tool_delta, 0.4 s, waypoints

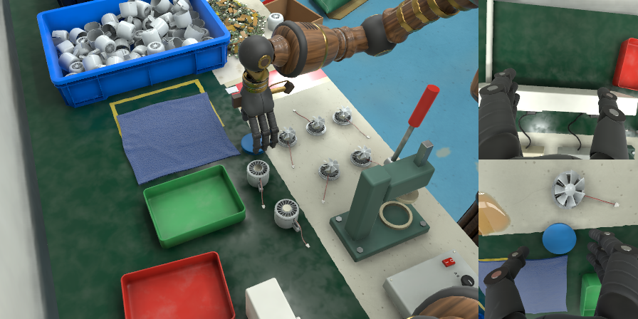R 26 802 788, 0 100 0, 39 0 -92, 97, tips 0 -58 145, 23 56 147, 0 56 147, -23 56 147. L 75 626 83, -36 92 -15, -39 0 92, 126, tips 0 76 145, 23 -74 147, 0 -74 147, -23 -74 147. Camera 857, -1 76 65, 100 2 0

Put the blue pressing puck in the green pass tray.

R500500503500500500501t500500500i500501500m500501500r500501500 L499500501
